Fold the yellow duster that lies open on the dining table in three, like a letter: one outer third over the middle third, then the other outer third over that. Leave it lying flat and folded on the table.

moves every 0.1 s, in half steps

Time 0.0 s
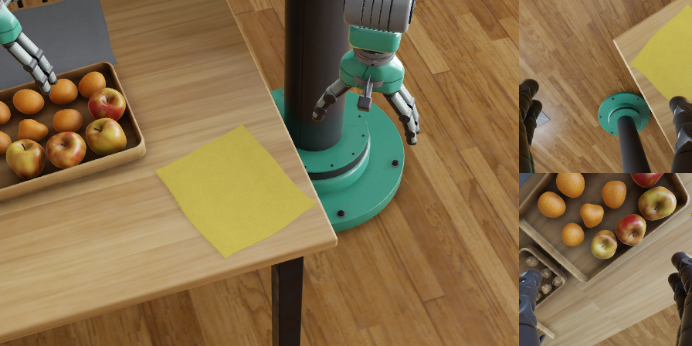C552 R390756505500600500596500473126t500425646i512574647m488574647e421674559 L536750472500600500404500527126t500575645i512426647m488426647e552668531

Lt500499500i500501500m500501500
L487506506500512500500t500494500i500506500m500506500
L466514517500532500500t500488500i500512500m500512500
L442522531500554500500t500488500i500512500m500512500
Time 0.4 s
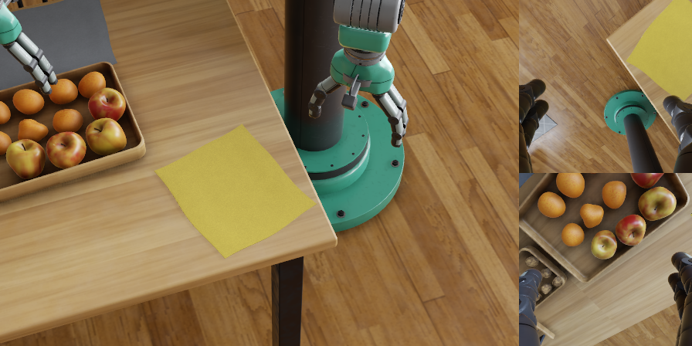C552 R390756505500600500596500473126t500425646i512574647m488574647e421674559 L532752474500600500409500542114t500566646i512435647m488435647e550668532

L425530540500572500500t500490500i500511500m500511500
L418538543500580500500t500493500i500511500m500511500
L416544546500582500500t500495500i500511500m500511500
L414546546500582500500t500495500i500511500m500511500
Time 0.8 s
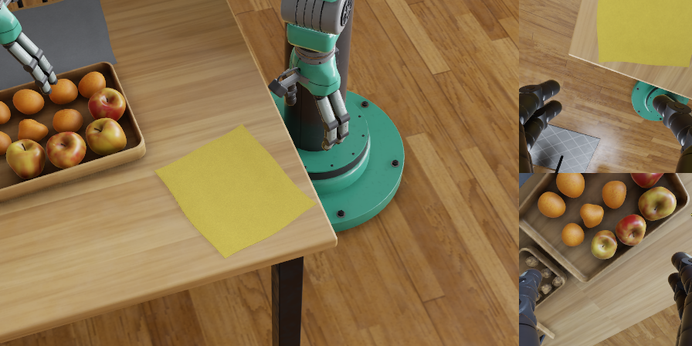C552 R390756505500600500596500473126t500425646i512574647m488574647e421674559 L514761483500600500448500586092t500557646i512448647m488448647e538669538

L416550546500582500500t500494500i500511500m500511500
L416554546500582502500t500493500i500511500m500511500
L416556546500582502500t500492500i500511500m500511500
L416560544500580502500t500491500i500505500m500505500
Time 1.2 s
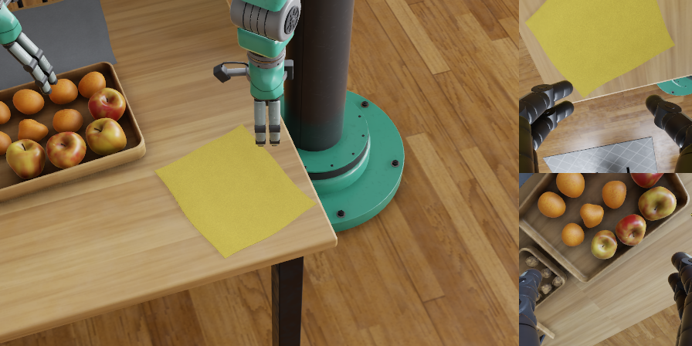C552 R390756505500600500596500473126t500425646i512574647m488574647e421674559 L496773493500600500507500600071t500549646i512461647m488461647e525674542

L418564545500580500500t500491500i500505500m500505500
L422568543500578500500t500491500
L423570540500576500500t500501500i500501500m500501500
L431568537500568502500t500496499i500506499m500506499
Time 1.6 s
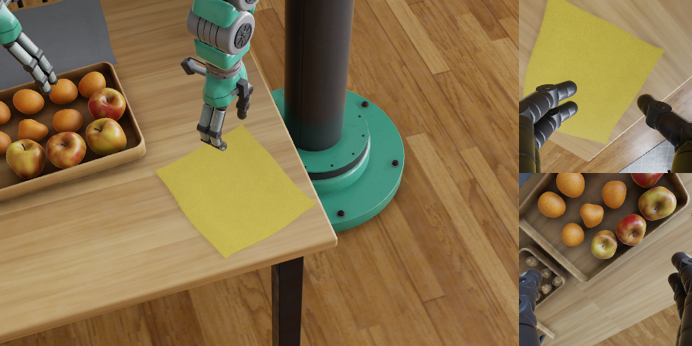C552 R390756505500600500596500473126t500425646i512574647m488574647e421674559 L479788502501600500560499580062t500542646i512464647m488464647e512683545

L440562534500558502500i500501500m500501500
L453550524500544502500
L466540517498532502500t500496500i500502500m500502500
L481524511498518502500t500498500i500499500m500499500
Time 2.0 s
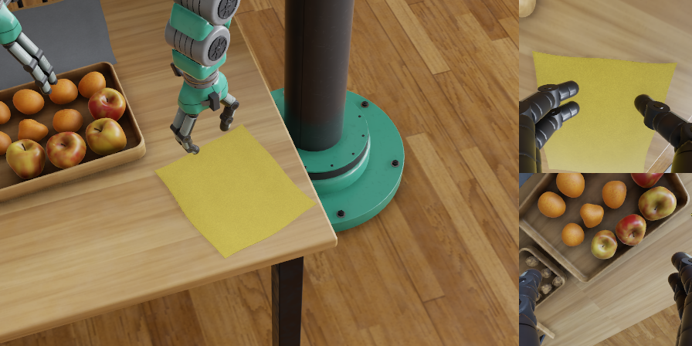C552 R390756505500600500596500473126t500425646i512574647m488574647e421674559 L470798507500600500581500559054t500538645i512466647m488466647e503691547

L493508505500508500500
hold
hold
L500502500
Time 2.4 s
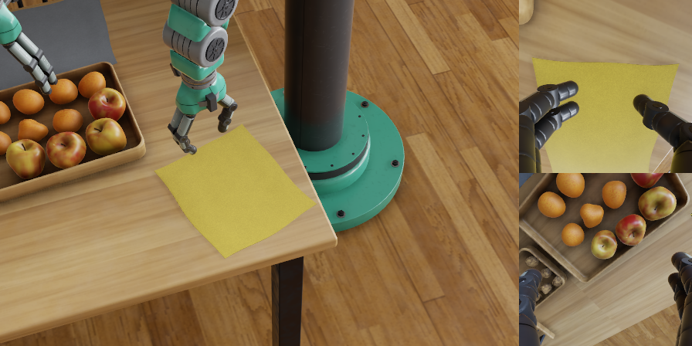C552 R390756505500600500596500473126t500425646i512574647m488574647e421674559 L469798507500600500582500557055t500537645i512465647m488465647e502691547

L495516505498500502500
L491530509
L493542509
L495544505
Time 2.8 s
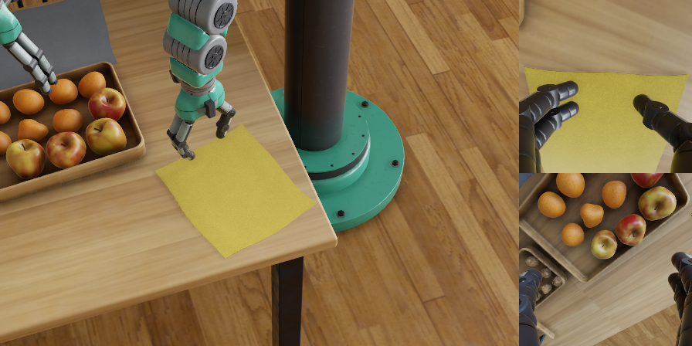C552 R390756505500600500596500473126t500425646i512574647m488574647e421674559 L468805509499600500582501557055t500537645i512465647m488465647e501695547

L498534502
L500520500
L500510500
hold
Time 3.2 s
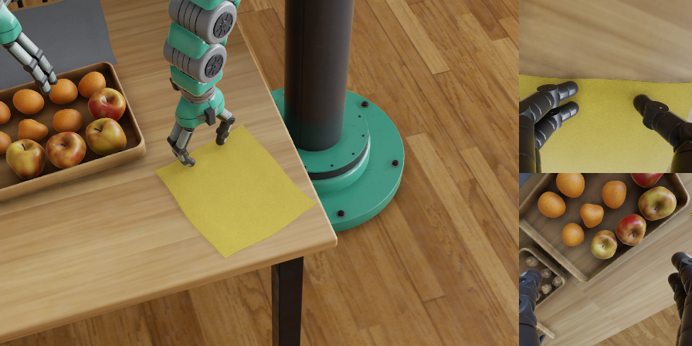C552 R390756505500600500596500473126t500425646i512574647m488574647e421674559 L468809509499600499582501557055t500537645i512465647m488465647e500698546

hold
hold
L500502500
L500504500
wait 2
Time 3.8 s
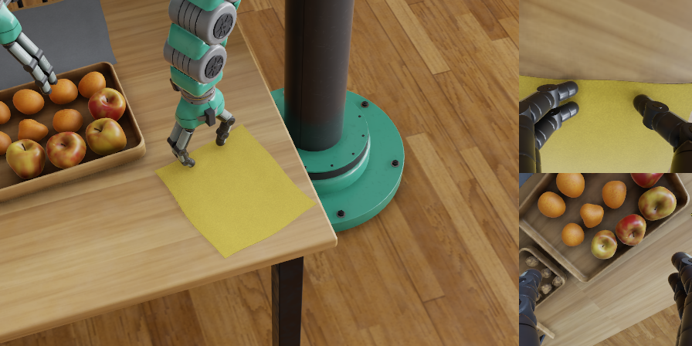C552 R390756505500600500596500473126t500425646i512574647m488574647e421674559 L468810509499600499582501557055t500537645i512465647m488465647e499698546

hold
L500504500
L500506500
hold
hold
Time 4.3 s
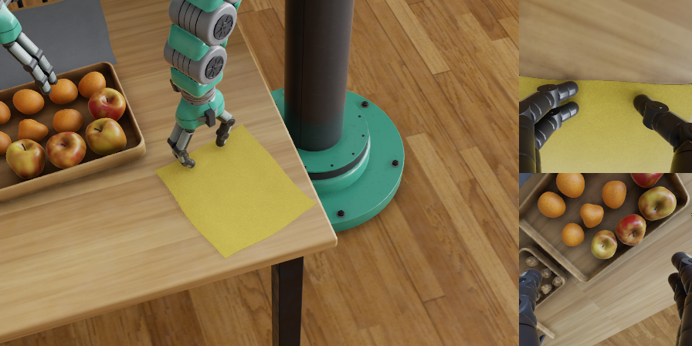C552 R390756505500600500596500473126t500425646i512574647m488574647e421674559 L468810509499600499582501557055t500537645i512465647m488465647e499699546

L502502500500502500500t500495500i500506500m500506500
Lt500489500i500511500m500511500
L500502500500500500500t500498500i500502500m500502500
Lt500494499i500505499m500505499
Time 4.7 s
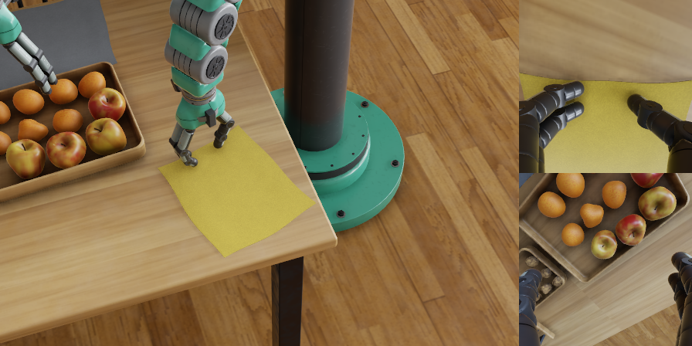C552 R390756505500600500596500473126t500425646i512574647m488574647e421674559 L468810509499600499582502557042t500530645i512471647m488471647e500699546

Lt500493499i500506499m500506499
hold
hold
Lt500496499i500504499m500505499
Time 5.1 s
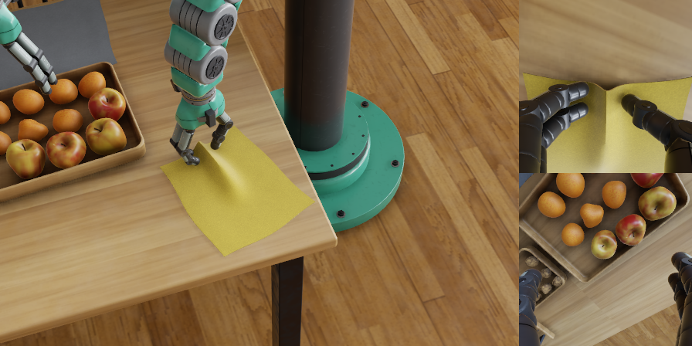C552 R390756505500600500596500473126t500425646i512574647m488574647e421674559 L468810509499600499582501557031t500524645i512476646m488475646e500699546

Lt500496499i500504499m500505499
Lm500504500
Lt500498500i500502500
Lt500500501i500501501
Lt500501501i500500501
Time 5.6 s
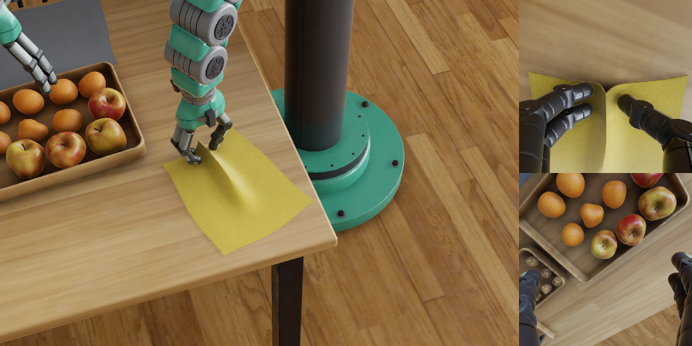C552 R390756505500600500596500473126t500425646i512574647m488574647e421674559 L468810509499600499582501557024t500521644i512480646m488480646e500699546

L500494500i500499501m500499501
L500480500502500498500t500503501i500497501m500497501
L500470502502488498500t500505501i500495501m500495501
L498468502502468500500t500506500i500494500m500495500
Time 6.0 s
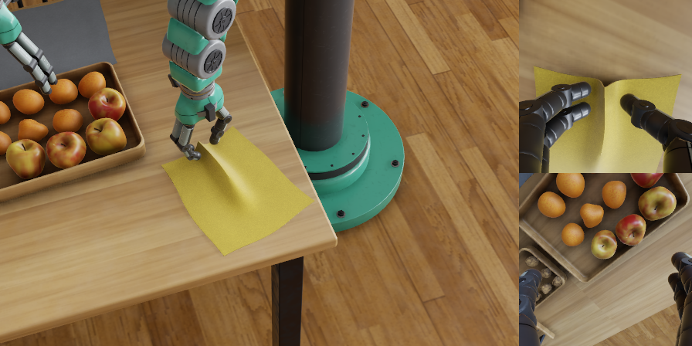C552 R390756505500600500596500473126t500425646i512574647m488574647e421674559 L468806509500600500578500562031t500524645i512477647m488477647e500697547

L498474502500444500500t500504500i500496500m500496500
L500482500500418500500
L498490500500402500500
L496496503500394500500
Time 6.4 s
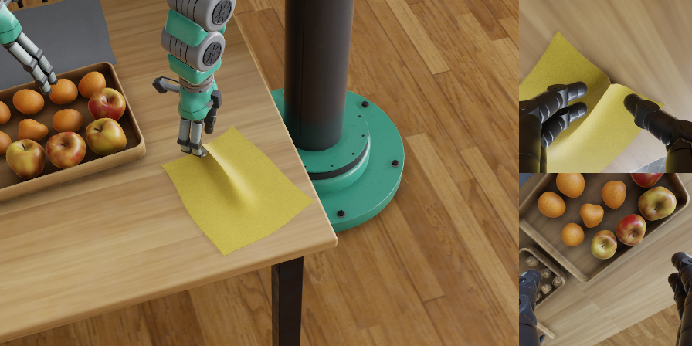C552 R390756505500600500596500473126t500425646i512574647m488574647e421674559 L468803509500600500528500596036t500527645i512474646m488474647e500694548

L495500505500392500500
L495504507500394500500
L497510505500408500500
L498516502500424500500
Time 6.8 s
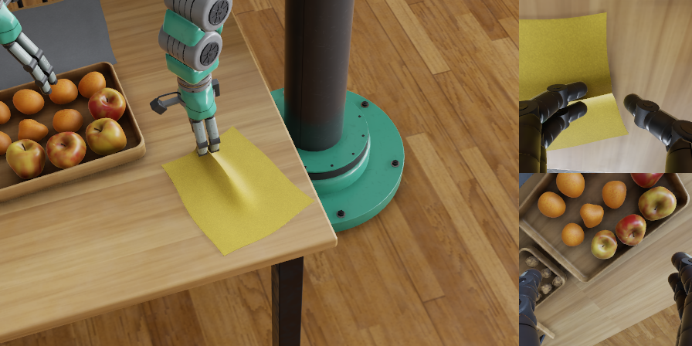C552 R390756505500600500596500473126t500425646i512574647m488574647e421674559 L467804510500600500457500590036t500527645i512474646m488474647e499695549

L498518502500448502500
L498516502
L500510500500494500500
hold
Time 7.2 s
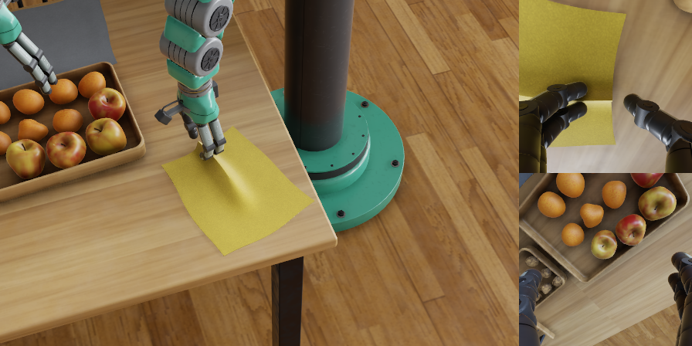C552 R390756505500600500596500473126t500425646i512574647m488574647e421674559 L467807511500600500443500582036t500527645i512474646m488474647e499697548

hold
hold
L502504500
L502506500
L502506500
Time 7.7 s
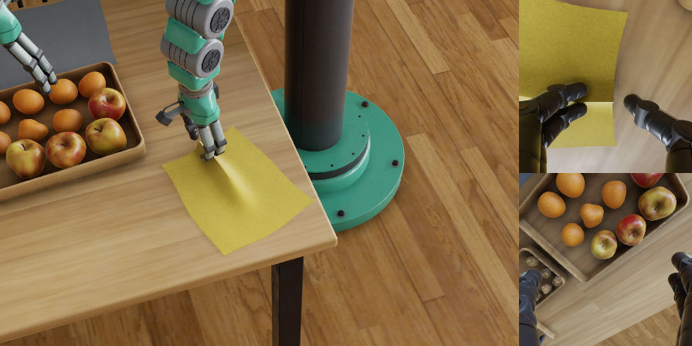C552 R390756505500600500596500473126t500425646i512574647m488574647e421674559 L467808511500600500443500582036t500527645i512474646m488474647e499698548

L502506500
L502506500
L500506500
L500506500
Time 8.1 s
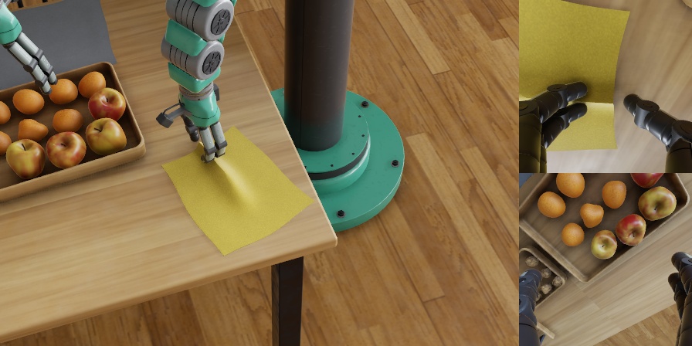C552 R390756505500600500596500473126t500425646i512574647m488574647e421674559 L467809510500600500443500582036t500527645i512474646m488474646e499698548

L500506500
L500506500
L500508500
hold
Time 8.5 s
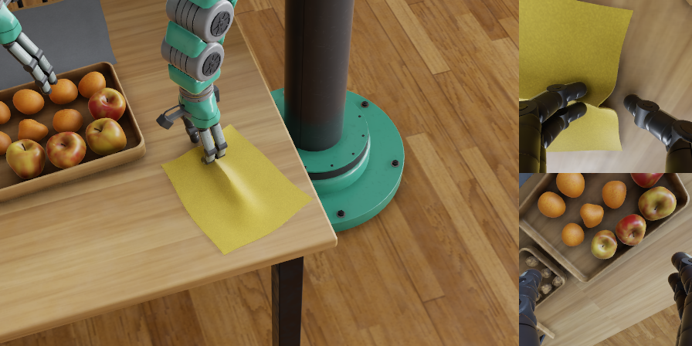C552 R390756505500600500596500473126t500425646i512574647m488574647e421674559 L467810510500600500443500582037t500527645i512474646m488473646e498699548

hold
hold
hold
hold
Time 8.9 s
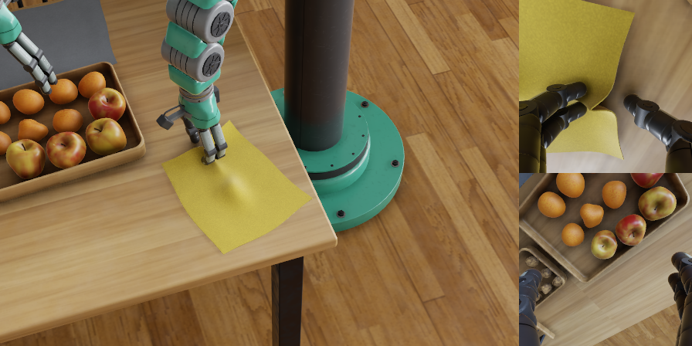C552 R390756505500600500596500473126t500425646i512574647m488574647e421674559 L467810510500600500443500582037t500527645i512473646m488473646e499699547

hold
L500500500498500498500t500498500i500503500m500503500
L502502498493500497500t500496500i500505500m500505500
L503502495495500497500
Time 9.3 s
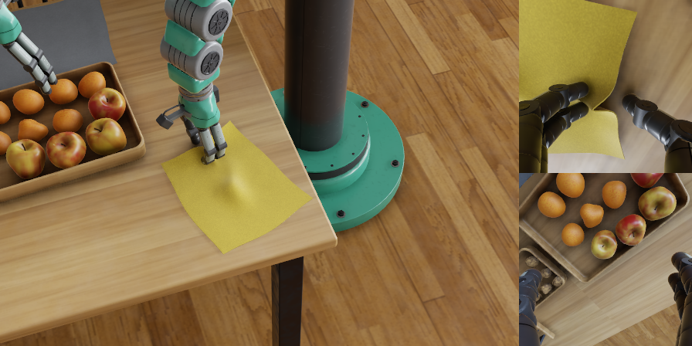C552 R390756505500600500596500473126t500425646i512574647m488574647e421674559 L467810510501600497443503582031t500525645i512476646m488476646e498699549

L503502495t500496500i500505500m500505500
L505502493t500496500i500505500m500505500
L505500493t500496500i500504500m500504500
L505500493502500502500t500496500i500504500m500504500
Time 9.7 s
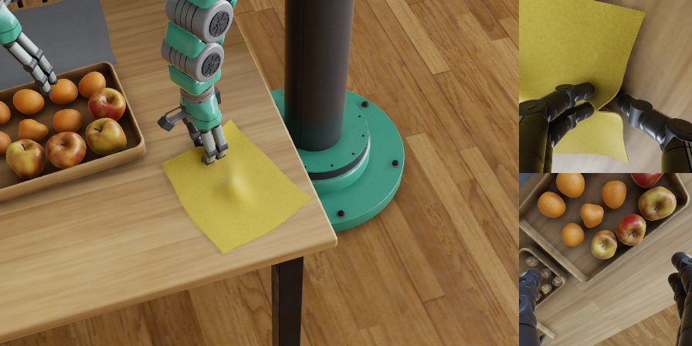C552 R390756505500600500596500473126t500425646i512574647m488574647e421674559 L468810509502600497443503582021t500520645i512482646m488482646e498699548

L505502493507500505500t500496500i500504500m500504500
L505500493511500508500t500496500i500504500m500504500
L505500493514500510500t500496500i500504500m500504500
L503500493516500510500t500496500i500504500m500504500
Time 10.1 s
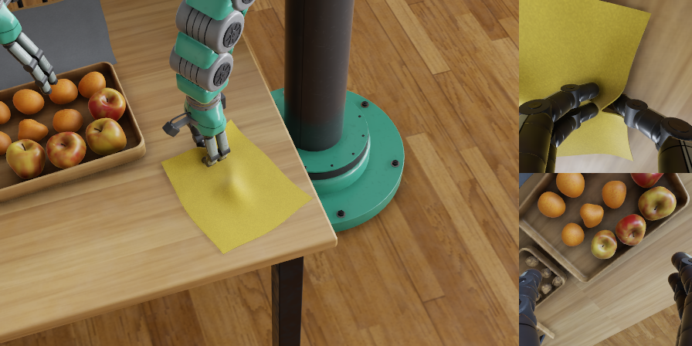C552 R390756505500600500596500473126t500425646i512574647m488574647e421674559 L469810508496600506443493582012t500515645i512487646m488486646e502700543

L503498493516500510500t500496501i500504501m500504501
L505496493516500512500t500496501i500504501m500504501
L505492495514500512500t500496500i500504500m500504500
L504494497509500507500t500494500i500506500m500506500
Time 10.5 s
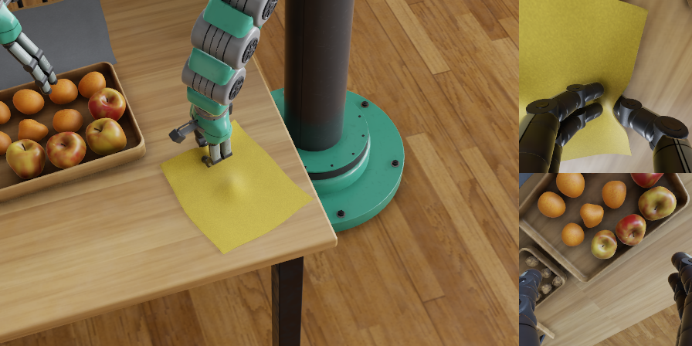C552 R390756505500600500596500473126t500425646i512574647m488574647e421674559 L470809507488598516444480580003t500511646i512491647m488491647e508701535

Lt500494500i500506500m500506500
Lt500495500i500505500m500505500
Lt500494499i500506499m500506499
Lt500497499i500503499m500503499
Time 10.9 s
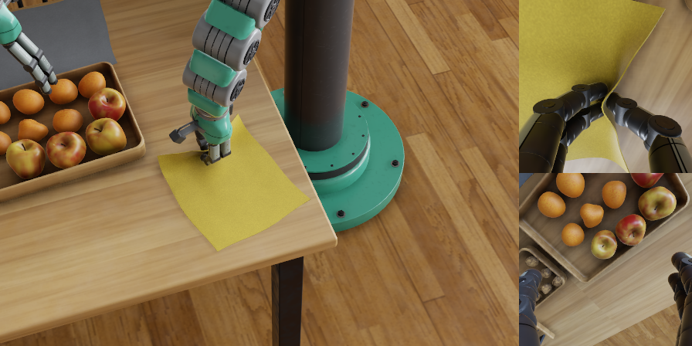C552 R390756505500600500596500473126t500425646i512574647m488574647e421674559 L470809507488598517444479580000t500508647i512494648m488495648e509702535

Lt500493497i500506498m500506498
Lt500491496i500507497m500507497
hold
hold
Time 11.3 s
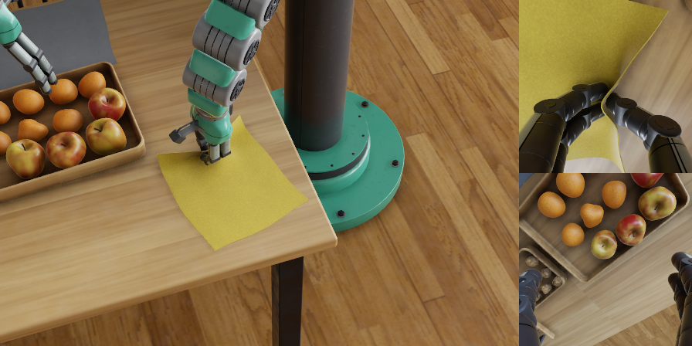C552 R390756505500600500596500473126t500425646i512574647m488574647e421674559 L470809507488598517444479580000t500507646i512495648m488495648e509702535

hold
hold
hold
hold
L502498498507500507500
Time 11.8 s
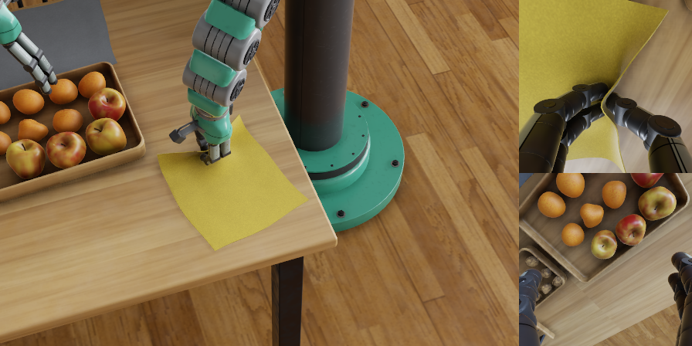C552 R390756505500600500596500473126t500425646i512574647m488574647e421674559 L470809507488598517444479580000t500507646i512495648m488495647e509701535

L503496495514500512500
L505494491521500517500
L507492491526500522500
L509492491528500524500
